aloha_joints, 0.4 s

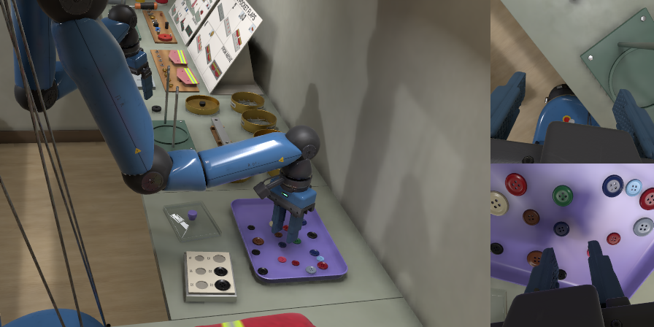R joints 4 16 87 0 -103 -26, 530 -245 57, 0 0 -100, 38 -92 0, 34. L joints 35 -9 127 0 -103 0, 353 408 121, 21 15 -97, 57 -82 0, 94. Torso joints 720. Base. Camera -87 -1219 870, 39 77 -50, 91 -39 12
[0.615, -0.157, 2.221, 0.001, -1.806, -0.005, 1.00, 0.064, 0.273, 1.525, -0.002, -1.802, -0.455, 0.36, 0.720, 0.000, 0.000, 0.000]

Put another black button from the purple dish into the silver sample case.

[0.616, -0.157, 2.221, 0.002, -1.806, -0.005, 1.00, 0.021, 0.439, 1.280, 0.000, -1.718, -0.113, 0.36, 0.720, 0.000, 0.000, 0.000]
